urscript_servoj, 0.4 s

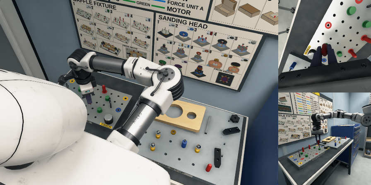R joints 22 106 -93 113 -76 81 -46, 610 258 125, 0 0 -100, 71 71 0, 16. Torso joints 555. Base. Camera 97 -208 887, 62 27 -74, 39 -92 0
servoj([0.3866, 1.8570, -1.6286, 1.9789, -1.3255, 1.4093, -0.7952])
rq_move(218)
set_torso([0.555])
set_base([0.000, 0.000, 0.0000])

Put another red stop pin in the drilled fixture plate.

servoj([0.1053, 1.8267, -1.6747, 1.7123, -1.3314, 1.4324, -0.7818])
rq_move(240)
